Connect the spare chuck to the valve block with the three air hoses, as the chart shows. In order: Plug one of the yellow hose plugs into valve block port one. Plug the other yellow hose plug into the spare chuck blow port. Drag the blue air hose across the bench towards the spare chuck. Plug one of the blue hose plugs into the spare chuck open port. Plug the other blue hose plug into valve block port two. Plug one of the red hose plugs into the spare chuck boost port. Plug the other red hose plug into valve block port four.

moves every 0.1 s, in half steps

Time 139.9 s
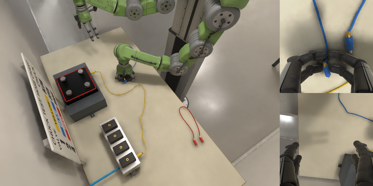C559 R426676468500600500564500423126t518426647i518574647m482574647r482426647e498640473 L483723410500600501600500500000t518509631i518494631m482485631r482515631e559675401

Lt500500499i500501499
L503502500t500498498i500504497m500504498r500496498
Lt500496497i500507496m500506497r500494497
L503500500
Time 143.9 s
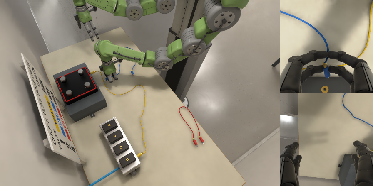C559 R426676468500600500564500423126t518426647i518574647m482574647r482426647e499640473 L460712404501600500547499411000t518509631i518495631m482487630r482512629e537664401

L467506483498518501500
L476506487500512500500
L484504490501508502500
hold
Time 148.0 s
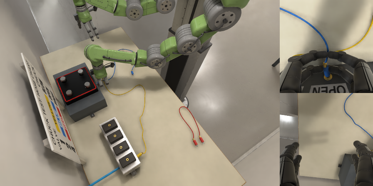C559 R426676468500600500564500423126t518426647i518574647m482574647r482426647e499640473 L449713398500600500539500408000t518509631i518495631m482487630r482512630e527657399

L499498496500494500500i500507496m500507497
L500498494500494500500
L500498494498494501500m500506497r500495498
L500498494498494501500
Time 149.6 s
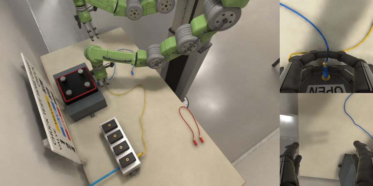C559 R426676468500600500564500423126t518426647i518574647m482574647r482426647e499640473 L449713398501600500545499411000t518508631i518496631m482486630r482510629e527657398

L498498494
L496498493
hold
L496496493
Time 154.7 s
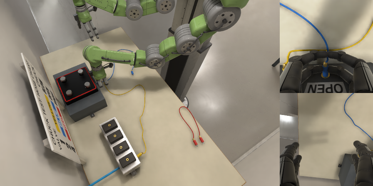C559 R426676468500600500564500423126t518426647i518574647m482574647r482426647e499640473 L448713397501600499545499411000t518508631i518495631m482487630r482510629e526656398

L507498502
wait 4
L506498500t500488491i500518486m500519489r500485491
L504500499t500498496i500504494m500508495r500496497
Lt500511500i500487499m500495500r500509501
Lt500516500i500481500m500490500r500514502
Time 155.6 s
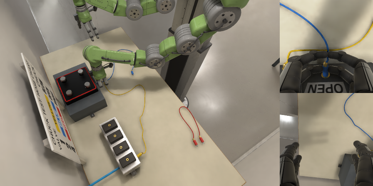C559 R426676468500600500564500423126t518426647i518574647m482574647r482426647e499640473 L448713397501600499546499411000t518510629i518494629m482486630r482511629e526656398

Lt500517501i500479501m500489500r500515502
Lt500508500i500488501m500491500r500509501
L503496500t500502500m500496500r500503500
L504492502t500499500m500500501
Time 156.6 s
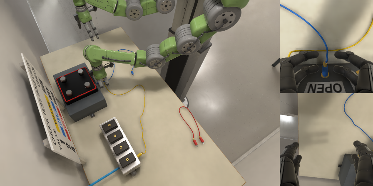C559 R426676468500600500564500423126t518426647i518574647m482574647r482426647e499640473 L448713397501600499546499411032t518524631i518476631m482476630r482524630e526656398

L503484500
L508470503501498502500
L523462515501492502500
L540464529500484500500
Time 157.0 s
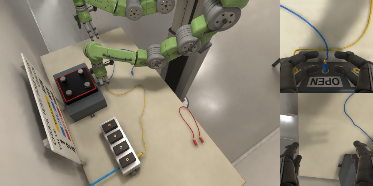C559 R426676468500600500564500423126t518426647i518574647m482574647r482426647e499640473 L450707398500600500548500412032t518524631i518476631m482476630r482524630e528657398

L554474535499476498500
L558488537499470498500
L557498536500466500500
L553502534502464499500
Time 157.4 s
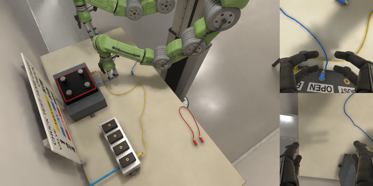C559 R426676468500600500564500423126t518426647i518574647m482574647r482426647e499640473 L461704406499600499565500424032t518524631i518476631m482476630r482524630e537663402

L549504529502464499500
L543504526500464497500
L542506525500464497500
L541506526500464500500
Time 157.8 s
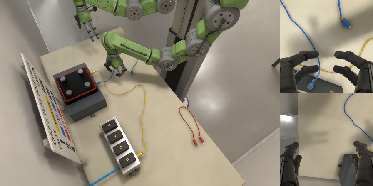C559 R426676468500600500564500423126t518426647i518574647m482574647r482426647e499640473 L471705412500600500583500445032t518524631i518476631m482476630r482524630e544667403

L541506526500464500500
L543504526502464499500
L546506526502464499500
L547510528500464500500
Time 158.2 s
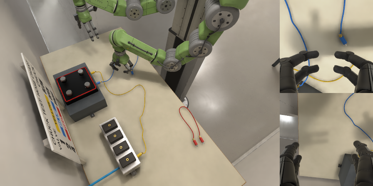C559 R426676468500600500564500423126t518426647i518574647m482574647r482426647e499640473 L480706417500600500595500469032t518524631i518476631m482476630r482524630e552670404

L547514528500464500500
L546518529500464500500
L541518526502468499500
L535516520502474499500
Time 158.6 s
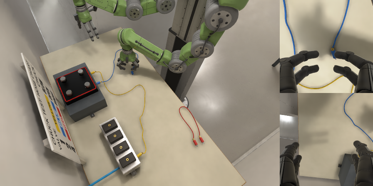C559 R426676468500600500564500423126t518426647i518574647m482574647r482426647e498640473 L489710423500600500600500495032t518524631i518476631m482476630r482524630e560674405

L527514516500480500500
L520512512500486500500
hold
L504500502500498500500
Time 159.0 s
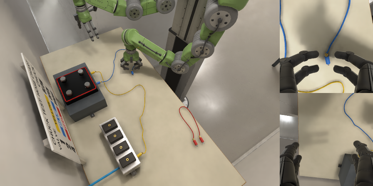C559 R426676468500600500564500423126t518426647i518574647m482574647r482426647e498640473 L493712426500600500600500506032t518524631i518476631m482476630r482524630e563675405

hold
L503500500
hold
hold
L503500500502498499500
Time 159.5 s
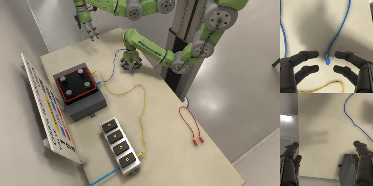C559 R426676468500600500564500423126t518426647i518574647m482574647r482426647e498640473 L493713426500600500600500507032t518524631i518476631m482476630r482524630e563675405

L503504500502496499500
L503506500500494500500
L504508502500492500500
L505510503500490500500
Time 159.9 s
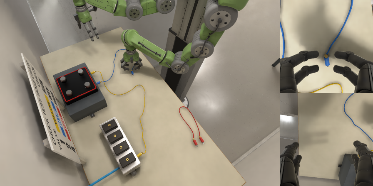C559 R426676468500600500564500423126t518426647i518574647m482574647r482426647e498640473 L494714426501600500599499511032t518524631i518476631m482476630r482524630e563675405

L505510503500492500500
L504508502500494500500
L503508500
L503510500500498500500
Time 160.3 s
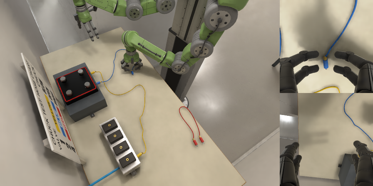C559 R426676468500600500564500423126t518426647i518574647m482574647r482426647e498640473 L494716427501600500599499516032t518524631i518476631m482476630r482524630e564676404

L502510499
L502510499
L500510500
L501510502
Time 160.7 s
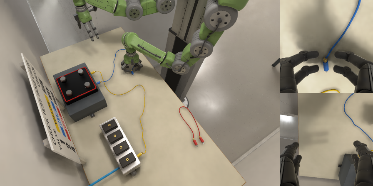C559 R426676468500600500564500423126t518426647i518574647m482574647r482426647e498640473 L494719427501600500599499516032t518524631i518476631m482476630r482524630e564676404

L503510500
L504510499
L504508499
L504508499
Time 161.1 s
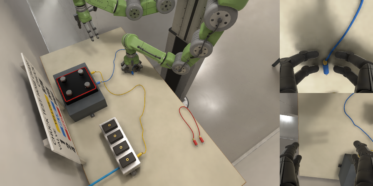C559 R426676468500600500564500423126t518426647i518574647m482574647r482426647e498640473 L494721427501600500599499516032t518524631i518476631m482476630r482524630e565676404

L503510500
L504508502
L503506500
L503506500
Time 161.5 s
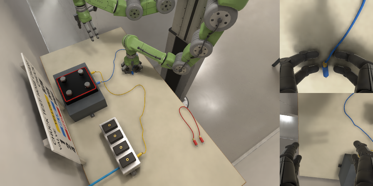C559 R426676468500600500564500423126t518426647i518574647m482574647r482426647e498640473 L494723427501600500599499516032t518524631i518477630m482476630r482524630e565676404

L503498500
Li500499501
hold
hold
hold
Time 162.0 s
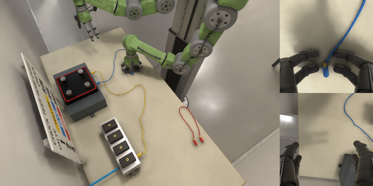C559 R426676468500600500564500423126t518426647i518574647m482574647r482426647e498640473 L494723427501600500599499516032t518524631i518476631m482476630r482524630e565676404

hold
Lt500499500i500501500
L503500497t500495500i500505500m500505500r500495500
hold
L503500500t500496500i500505500
Lt500497500i500505500m500505500r500495500
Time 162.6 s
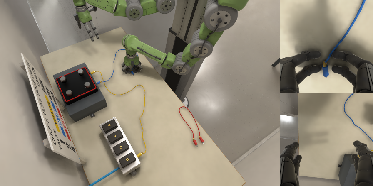C559 R426676468500600500564500423126t518426647i518574647m482574647r482426647e498640473 L494723427501600500599499516023t518519631i518481630m482480630r482520630e565676404

Li500505500m500505500r500495500
Lt500498500i500505500
Lt500497500i500505500m500505500r500495500
L502500499t500496500i500505500m500505500r500495500
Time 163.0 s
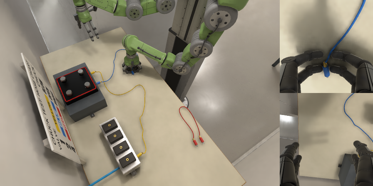C559 R426676468500600500564500423126t518426647i518574647m482574647r482426647e498640473 L494723427501600500599499516015t518517631i518486630m482485630r482515630e565676404

L502502499t500496500i500505500
Lt500496500i500505500m500499500r500501500
Lt500496500i500505500r500501500
Lt500496500i500505500
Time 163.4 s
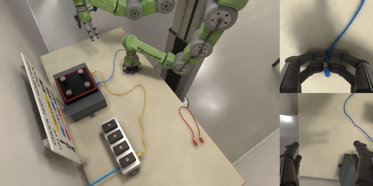C559 R426676468500600500564500423126t518426647i518574647m482574647r482426647e498640473 L494723427501600500599499516005t518512631i518492630m482486630r482514631e565676404

Lt500496500i500505500
Lt500496500i500505500
Lt500496500i500505500
L504502499t500498500i500506500
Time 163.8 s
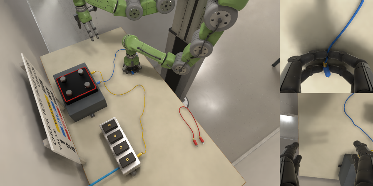C559 R426676468500600500564500423126t518426647i518574647m482574647r482426647e498640473 L494723427501600500599499516000t518510631i518495631m482485631r482515631e565676404

Lt500498498i500504498m500503499r500497499
L506502500t500496496i500506495m500506497r500493497
hold
L504500499t500496498
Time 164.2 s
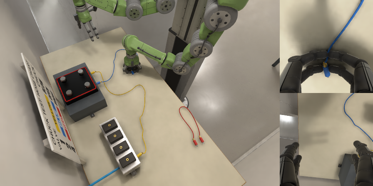C559 R426676468500600500564500423126t518426647i518574647m482574647r482426647e498640473 L494723427501600500599499516000t519510630i518495630m482486630r482513630e565676404

Lt500496498i500506497
L503500500m500505498
hold
hold
L503492500
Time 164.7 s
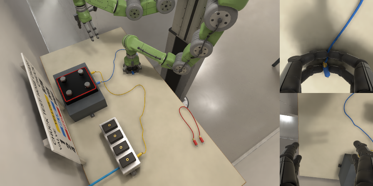C559 R426676468500600500564500423126t518426647i518574647m482574647r482426647e498640473 L494723427501600500599499516000t519510631i518495630m482486630r482513630e565676404

L503484500
L502480499
L502480499
L502480499
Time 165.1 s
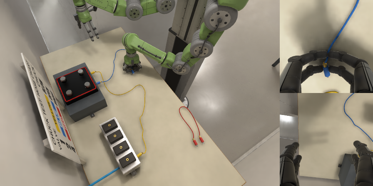C559 R426676468500600500564500423126t518426647i518574647m482574647r482426647e498640473 L494719427501600500599499516000t519510631i518495631m482486630r482513630e565676404

L503482500
hold
L503496500
hold
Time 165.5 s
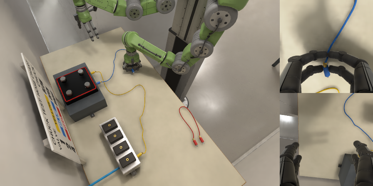C559 R426676468500600500564500423126t518426647i518574647m482574647r482426647e498640473 L494717427501600500599499516000t519510631i518495631m482486630r482513630e564676404

hold
L504490489500502503500t500495497i500507496m500506497r500494497
L505482475500504503500t500493496i500510494m500510496r500491496
L507474459500508500500i500511493m500510495r500491495
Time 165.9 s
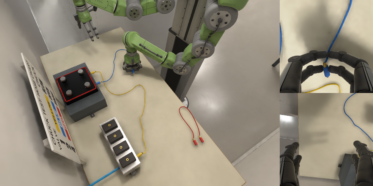C559 R426676468500600500564500423126t518426647i518574647m482574647r482426647e498640473 L495715423500600500599500514000t519510631i518496630m482487630r482512630e565676404

L508468451500512500500r500491495
L512476443500514500500t500493496m500510495
L511486438499516498500
L512490437499518498500
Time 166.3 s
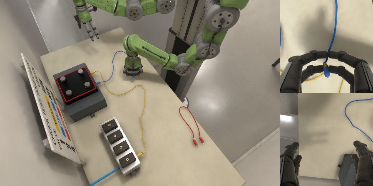C559 R426676468500600500564500423126t518426647i518574647m482574647r482426647e498640473 L496710411500600501600500503000t519510631i518496630m482487630r482512630e568675401

L514490436498518501500
L515492435498520501500
L515496435497520500500
L514498436499520498500
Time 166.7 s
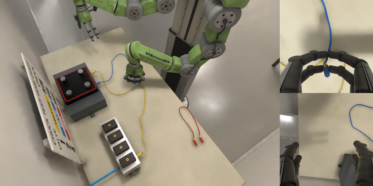C559 R426676468500600500564500423126t518426647i518574647m482574647r482426647e498640473 L499709397500600500599500488000t519510631i518496630m482487630r482512630e571674399

L513498439499522498500
L515496437497522500500
L515496435498522501500
L516498436500522500500
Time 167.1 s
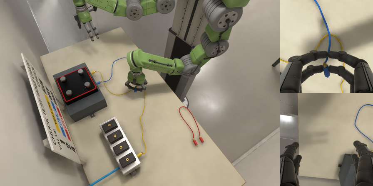C559 R426676468500600500564500423126t518426647i518574647m482574647r482426647e498640473 L502708383500600501596500472000t519510631i518496630m482487630r482512630e573673397

L516498436500522500500
L516498436497522500500
L516498436497522500500
L516498439497522500500
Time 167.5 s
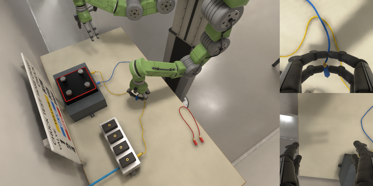C559 R426676468500600500564500423126t518426647i518574647m482574647r482426647e498640473 L505708369500600501590500456000t519510631i518496630m482487630r482512630e573672395

L519500439498520501500
L519500439500520500500
L521500438499522498500
L519500436497522500500
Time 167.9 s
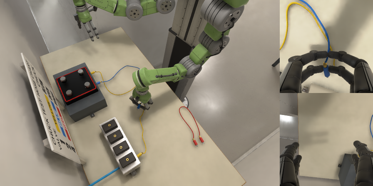C559 R426676468500600500564500423126t518426647i518574647m482574647r482426647e498640473 L509708355500600501581500442000t519510631i518496630m482487630r482512630e572671393

L518500438498522501500
L518498438498522501500
L516498436497522500500
L516500436497522500500
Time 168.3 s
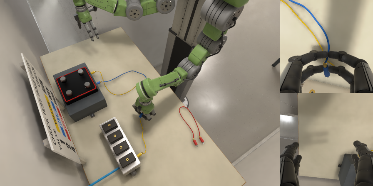C559 R426676468500600500564500423126t518426647i518574647m482574647r482426647e498640473 L512708341500600500571500429000t519510631i518496630m482487630r482512630e570669389

L515500437499522498500
L512500440500524500500
L511502438498524501500
L509506437497524500500
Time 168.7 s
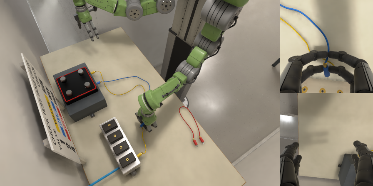C559 R426676468500600500564500423126t518426647i518574647m482574647r482426647e499640473 L514709328500600500557500418000t519510631i518496630m482487630r482512630e566668383

L506508437497524500500
L502510438498522501500
L496512440498522501500
L485512452498516501500
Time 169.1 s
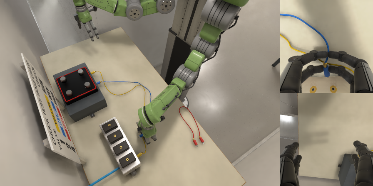C559 R426676468500600500564500423126t518426647i518574647m482574647r482426647e499640473 L513712315500600500542500409000t519510631i518496630m482487630r482512630e562666374

L477510464497510500500
L479508476
L487504485498502501500
L496502493
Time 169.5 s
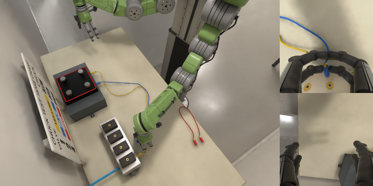C559 R426676468500600500564500423126t518426647i518574647m482574647r482426647e499640473 L509714309500600500539500408000t519510631i518496630m482487630r482512630e558664369

hold
L501498502
hold
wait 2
L500500500
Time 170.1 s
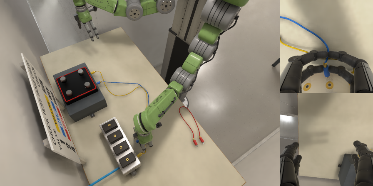C559 R426676468500600500564500423126t518426647i518574647m482574647r482426647e499640473 L509714309500600500539500408000t519510631i518496630m482487630r482512630e558664369

L497500497
L495498494
L494498492
L494498492
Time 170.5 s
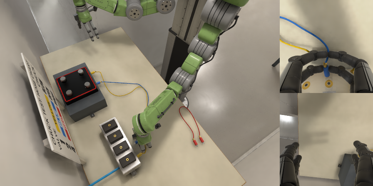C559 R426676468500600500564500423126t518426647i518574647m482574647r482426647e499640473 L508714308500600500539500408000t519510631i518496630m482487630r482512630e557663368

L494498492
L492498494
L492498497
L492496497
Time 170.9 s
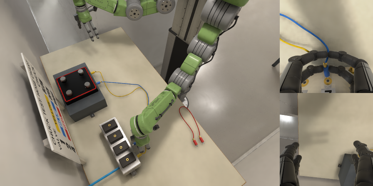C559 R426676468500600500564500423126t518426647i518574647m482574647r482426647e499640473 L506714307500600500539500408000t519510631i518496630m482487630r482512630e555662366

L495498497
L495500497
L495498497
L496498498
